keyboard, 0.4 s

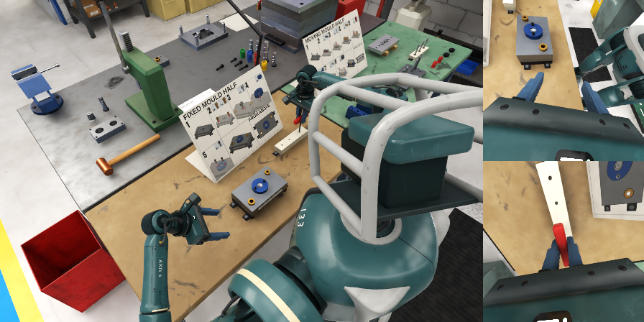R 223 844 909, 2 100 -2, -67 3 74, 16. L -90 808 417, 71 64 31, 40 0 -92, 73. Base. Camera 948, -2 77 63, 100 3 0

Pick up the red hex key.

R> r10 x8
